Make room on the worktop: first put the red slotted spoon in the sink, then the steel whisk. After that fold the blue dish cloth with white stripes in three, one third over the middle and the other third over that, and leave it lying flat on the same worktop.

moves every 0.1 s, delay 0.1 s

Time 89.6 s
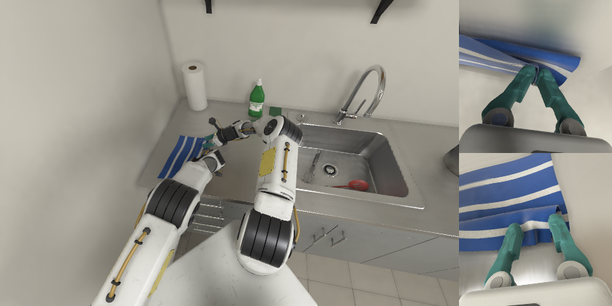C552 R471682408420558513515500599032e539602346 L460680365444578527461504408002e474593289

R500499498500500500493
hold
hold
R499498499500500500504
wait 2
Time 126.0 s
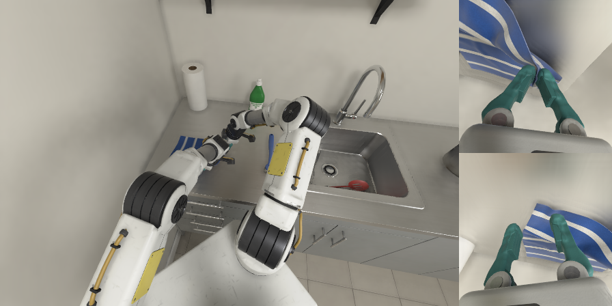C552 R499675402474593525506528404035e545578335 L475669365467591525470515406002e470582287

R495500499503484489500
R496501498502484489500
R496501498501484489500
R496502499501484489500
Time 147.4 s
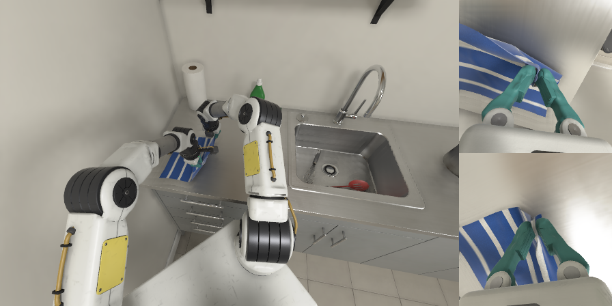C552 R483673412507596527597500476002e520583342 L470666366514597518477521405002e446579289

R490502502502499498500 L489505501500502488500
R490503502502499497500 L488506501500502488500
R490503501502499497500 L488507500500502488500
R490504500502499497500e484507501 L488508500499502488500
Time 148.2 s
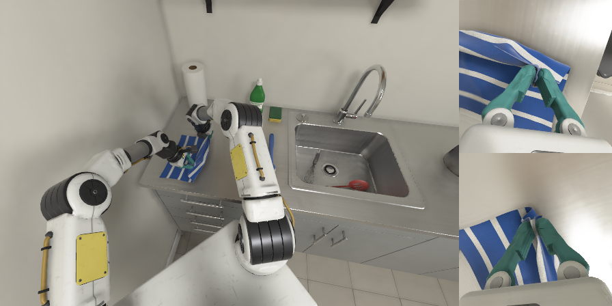C552 R476677414513594531597494477002e509586342 L462672367545588515479527406002e429590290

R494509500 L492513499500501492500
R496508500501500498500 L493511499500501494500
R497506499e489508499 L495508499500501495500
R497504499e489506499 L497505499
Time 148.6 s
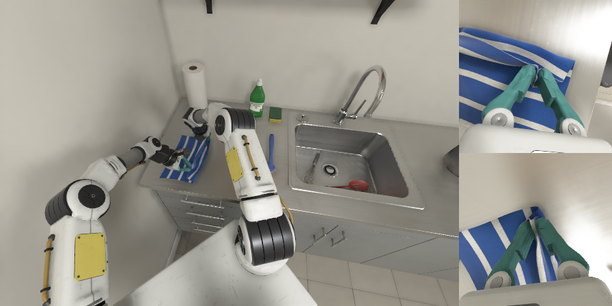C552 R474681414516594531597491477002e506591343 L459677368555582513480528406002e424598291

R498501499500500499500 L498503499500500498500
hold
hold
L500498498
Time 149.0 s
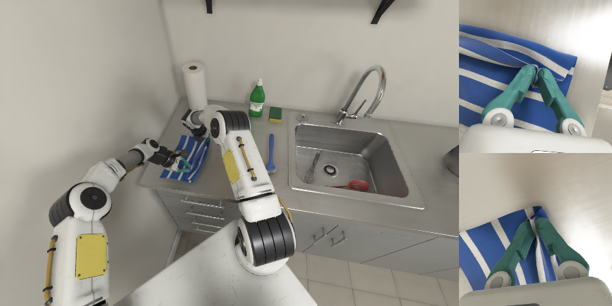C552 R473682414517593532597490477002e503592343 L458679368558580513481529406002e424601291

hold
hold
hold
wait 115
R501496498 L502497498501500501500
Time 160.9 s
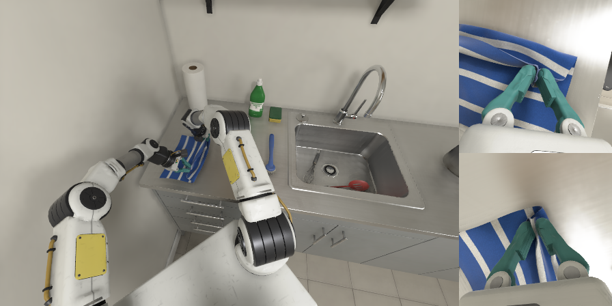C552 R473682414517593532597490477002e503592343 L458679368558581513481529406002e423601291

R503494498 L505494498
R505490498 L508490497500500502500
R507488497 L511488497500499502500
R510487497 L514488496500499503500
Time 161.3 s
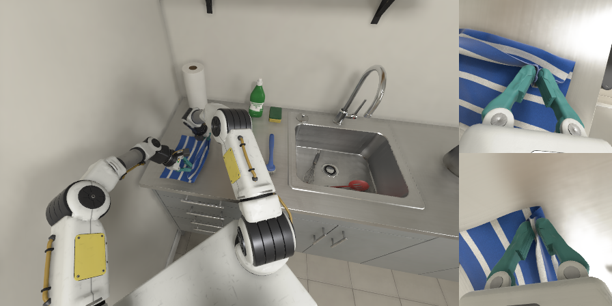C552 R475680414517593532597490477002e504590342 L461677368556582513480529406002e424599291

R512487497 L516488496500499503500
R513489497 L517490496500499503500
R514492497 L519493496500499503500
R514495497 L520497496500499504500
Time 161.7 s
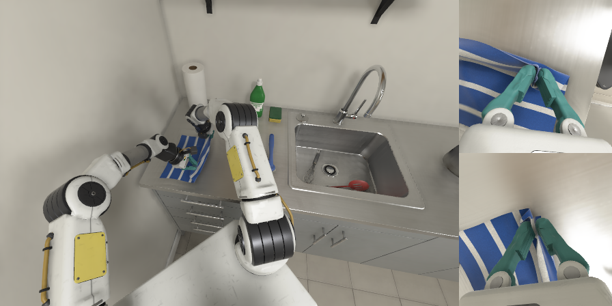C552 R479676414517593532597490477002e507585341 L467673367552584514481528406002e427593291

R514498497 L521499496500499504500
R515500497 L520501496501499504500
R515501496 L519502496501499504500
R515502496 L520503496500499504500
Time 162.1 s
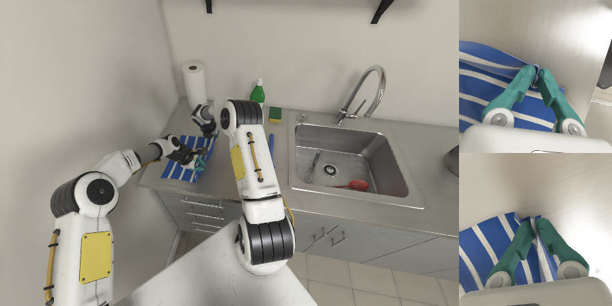C552 R485676413517593532597490477002e510582341 L475673366548587515480527406002e432590291

R515503496 L519503497500499504500
R515506497 L517505496500499504500
R513507497 L514507496501499503500
R510507497 L510507496501499502500
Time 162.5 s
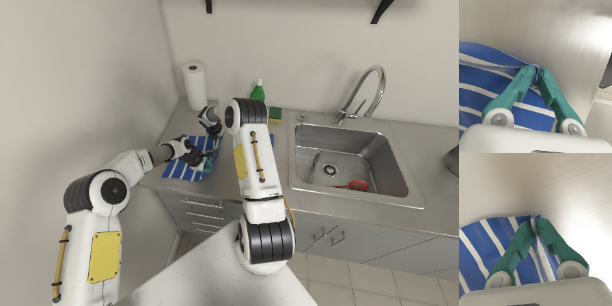C552 R491678412517593532597490477002e512581341 L482675365543589515480526405002e438589292

R506506497 L506505497
L503503497500500501500
hold
hold
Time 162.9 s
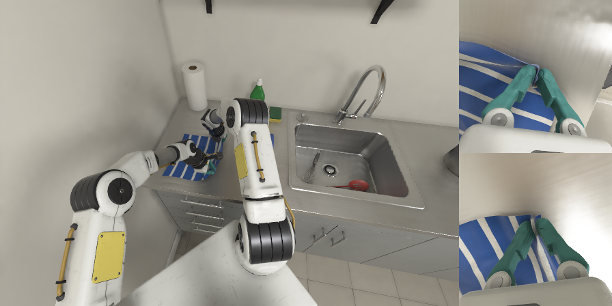C552 R493680412517593532597490477002e513581341 L485678364541590516480526405002e441589293

hold
hold
hold
hold
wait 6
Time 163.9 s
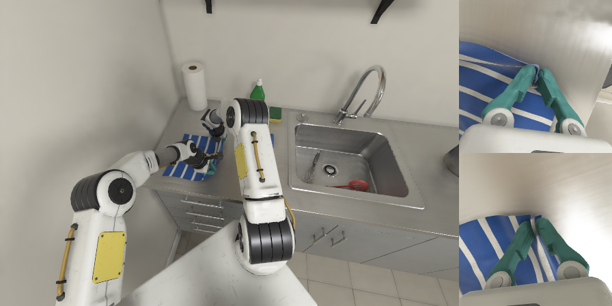C552 R493680412517593532597490477002e513581341 L485678364541590516480526405002e441589293

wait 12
R499498499 L498498499
R497497500 L495496500500500499500
R493496501 L492495500500500498500
R490495501 L490494500500501497500
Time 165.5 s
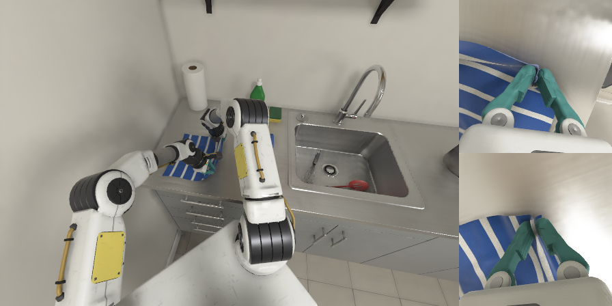C552 R492680412517593532597490477002e513582341 L483677365542590516480526405002e440589293

R488495501 L488494501500501496500
R487496501 L486494502500501496500
R488497502 L485496501500501496500
R489498502 L485498501500501495500
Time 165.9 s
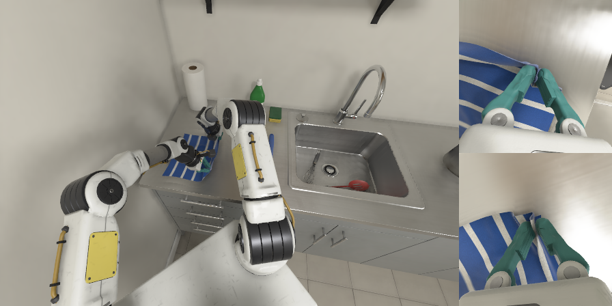C552 R488678413517593532597490477002e511583341 L479675366546588515480527406002e436590292

R489500502 L485500500500501495500
R488501501 L485501501500502496500
R489502501 L485502500500502496500
R490503501 L485503500500501496500
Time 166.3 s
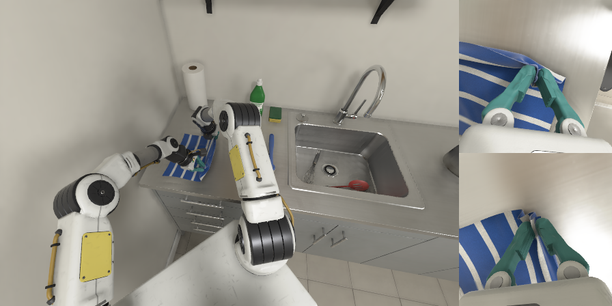C552 R483679414518593531597489477002e509585342 L473675366551585514480527406002e431593292

R490504501 L486504500500501496500
R491505500 L487506500500501497500
R492505500 L489507501501501497500
R493506500 L490507501
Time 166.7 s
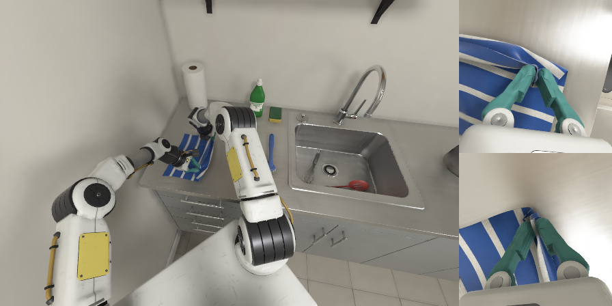C552 R480681415517593531597490477002e506588343 L468678367556582513480528406002e427597292

R495505499 L493506500500500498500
R496503499 L495504499
hold
L499500498
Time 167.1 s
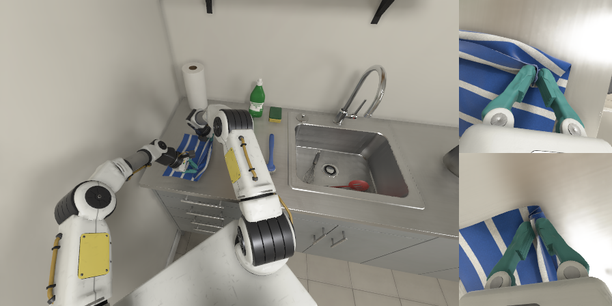C552 R478683415517593532597490477002e505591343 L465680368558581513480529406002e426601292

R500499499
hold
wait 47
R499498499500500502524
R498498499500500503500
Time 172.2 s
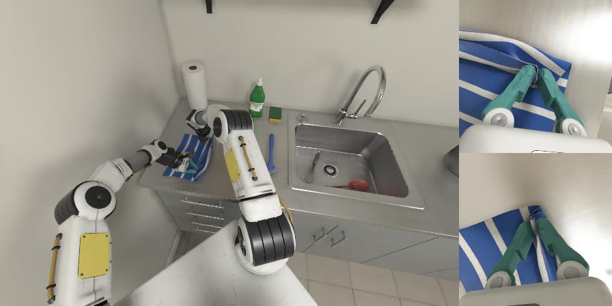C552 R477683415517593532597490477002e505591343 L465680368558581513480529406002e426601292

R497498499500500503500
R496499500500500504500
R494499500500500505500
R493498500500500505500
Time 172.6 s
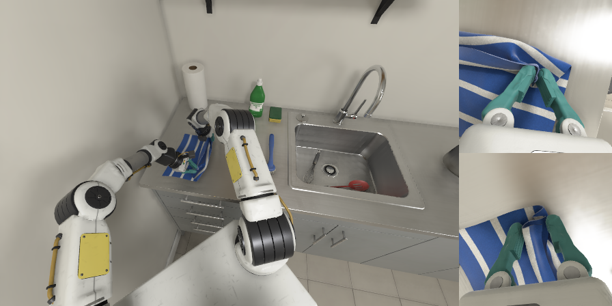C552 R476683416512594531597495477026e506591343 L465680368558581513480529406002e426601292

R492498500500500505500
R491499501500500505500
R489500502501500505500
R488500502
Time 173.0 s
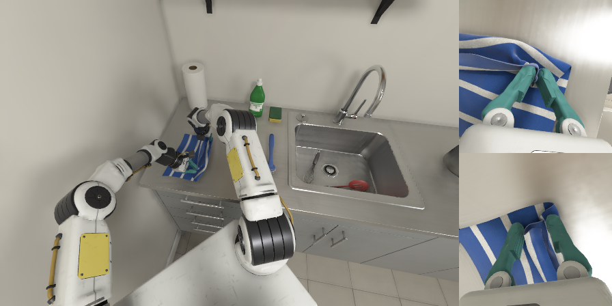C552 R473683417506595531597501477026e507592344 L465680368558581513480529406002e426601292

R487500501500500502500
R487499502
R486499501
R486500501
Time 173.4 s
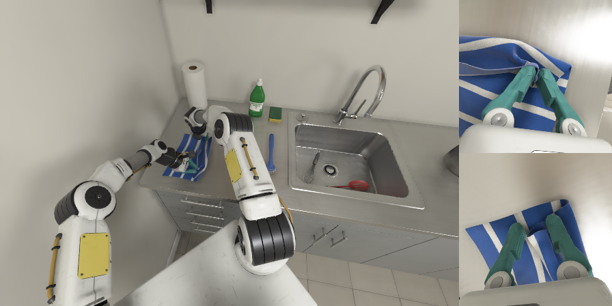C552 R468684418504595531597504477026e505595344 L465680368558581513480529406002e426601292

R486499501
R487499500
R488498500
R489498499
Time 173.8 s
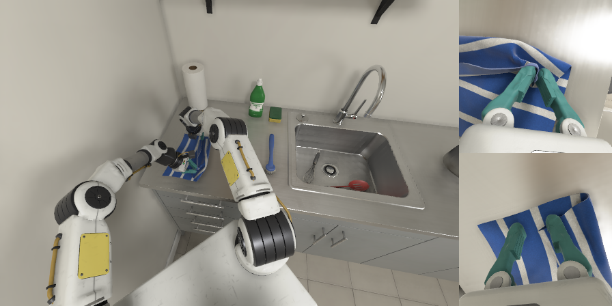C552 R462684419504595531597504477026e501599344 L465680368558581513480529406002e426601292

R491498499
R494499499
R496499499
hold
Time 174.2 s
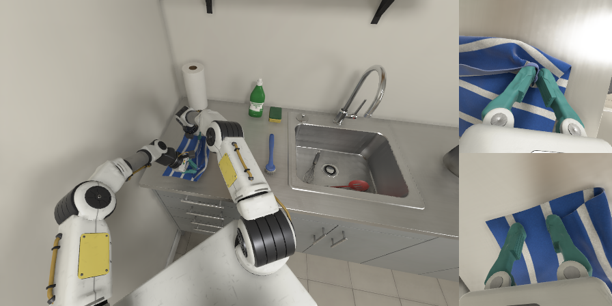C552 R459684419504595531597504477026e499602344 L465680368558581513480529406002e426601292

hold
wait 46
R498497498501500500500
R495496498
R492495499502500500500
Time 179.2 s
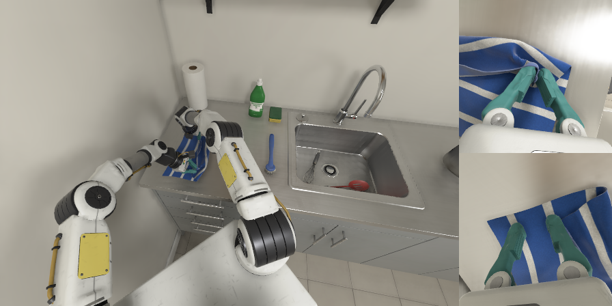C552 R459684419504595531597504477026e498602344 L465680368558581513480529406002e426601292

R491495499502500500500
R490493499502500500500
R490491499502500500500
R491488499503500500500
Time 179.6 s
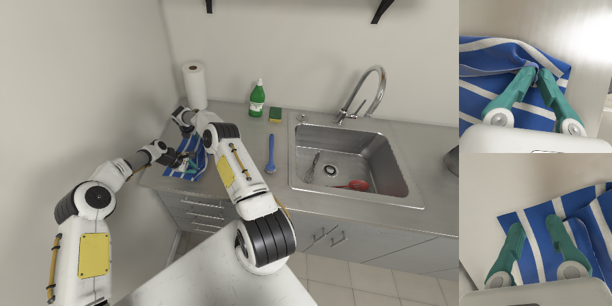C552 R455682420504594534597504477026e496603343 L465680368558581513480529406002e426601292

R493487498
R495487497
R498488497501500501500
R499492497
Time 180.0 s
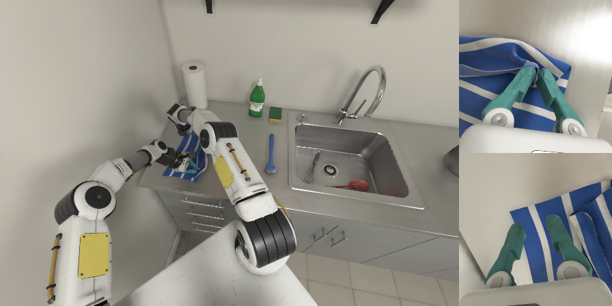C552 R452678420504593536597505477026e495601342 L465680368558581513480529406002e426601292

hold
hold
hold
hold
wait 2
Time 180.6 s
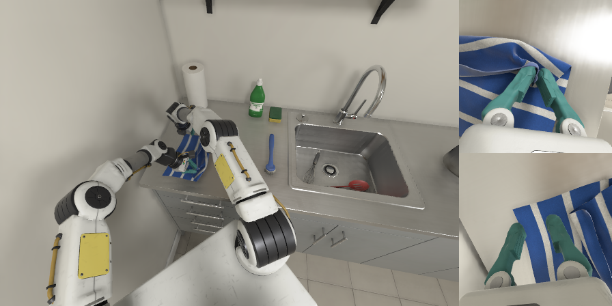C552 R452676420503593537597506477026e495599342 L465680368558581513480529406002e426601292

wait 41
R503497496
R505496492499499500500
R508494488498498500500
R510493484497497499500
R513493481497497499500
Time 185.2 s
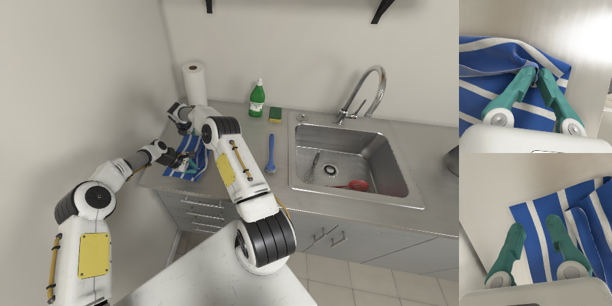C552 R453675418502593536597506478026e497595341 L465680368558581513480529406002e426601292

R513495479496496500500
R513496477495496500500
R512497476495495500500
R512498476495495500500
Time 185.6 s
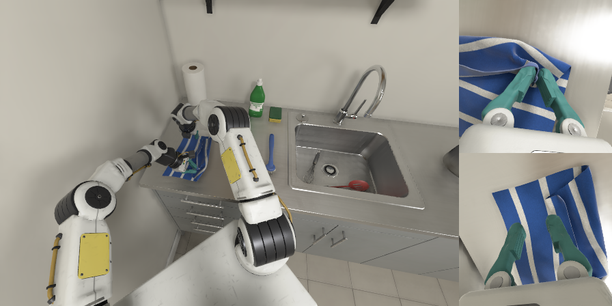C552 R458674411501595532598505483026e503586340 L465680368558581513480529406002e426601292

R511499476495495500500e516488499
R511500474495495500500
R510502475495495501509
R509507478495496501500
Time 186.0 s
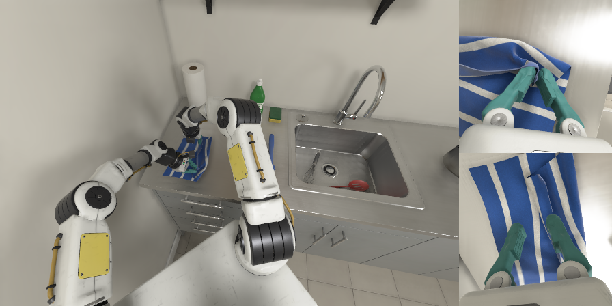C552 R463674401499597525599504490026e509579339 L465681368558581513480529406002e426601292

R507512481496497500500
R504515488497498500500
R501516493
R500514497
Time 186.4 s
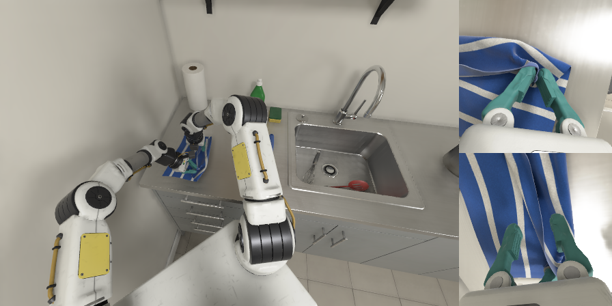C552 R466678394497598520600504494035e511578339 L465681368558581513480529406002e426602292

R499511498
R500506498
hold
hold
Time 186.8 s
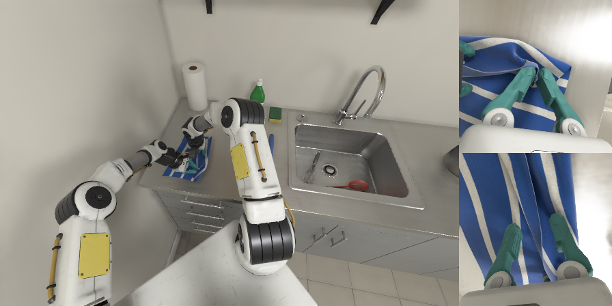C552 R466683394497598519600504494035e510581340 L465681368558581513480529406002e426602292

hold
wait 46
R499499499501500500492
R498500499501500500484
R497501499
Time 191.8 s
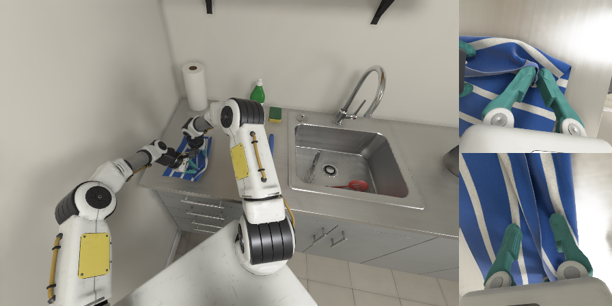C552 R466683394497598520600504494035e510581340 L465681368558581513480529406002e426602292

R497501499500500500478
R497500499
R497499500501500500496
R497499501501500500497
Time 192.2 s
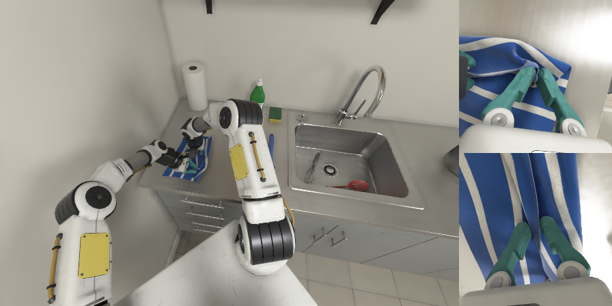C552 R465684394497598520600504494008e509582341 L465681368558581513480529406002e426602292

R497499502
R498499503
R499499504501500500500
R499499507
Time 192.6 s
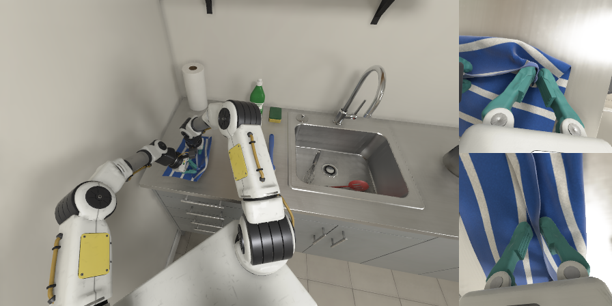C552 R464684395497598521600504495009e508583341 L465681368558581513480529406002e426602292

R499499509
R499500511
R500500512501500500500
R499499513
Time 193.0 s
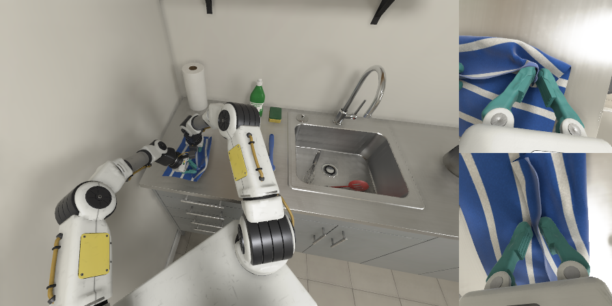C552 R463684400497598521600504494009e508586342 L465681368558581513480529406002e426602292

R499499513
R498498513501500500500
R499499512
R499498510501500500500
